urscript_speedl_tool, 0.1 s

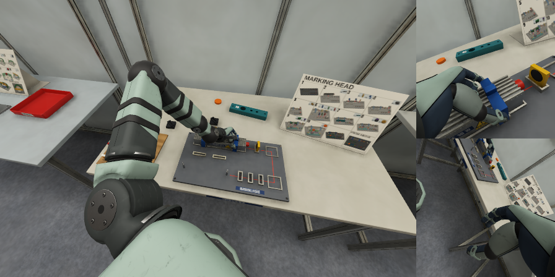R 543 471 -182, 0 100 0, -26 0 97, 51, tips 12 8 104, 20 71 105, 5 71 105, -8 34 56. L 134 593 455, 56 82 -11, -20 1 -98, 47, tips 13 1 105, 13 -78 107, 5 -38 52, -8 -36 47. Base. Head 40 52. Camera 654, 0 78 62, 100 0 0

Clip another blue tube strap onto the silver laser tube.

speedl(in_tool([0.000, 0.000, 0.000, 0.00, 0.00, 0.00]), a=5) # right
rq_move(93) # right
set_thumb([0.000, 0.000, 0.000]) # right
set_index([0.000, 0.000, 0.000]) # right
set_middle([0.000, 0.000, 0.000]) # right
set_ring([0.000, 0.000, 0.000]) # right
speedl(in_tool([0.005, -0.001, -0.008, 0.00, 0.00, 0.00]), a=5) # left
rq_move(144) # left
set_thumb([-0.010, 0.012, 0.000]) # left
set_index([-0.001, -0.015, 0.009]) # left
set_middle([0.000, 0.000, 0.000]) # left
set_ring([0.000, 0.000, 0.000]) # left
set_base([0.000, 0.000, 0.00])
set_head([0.00, 0.00])
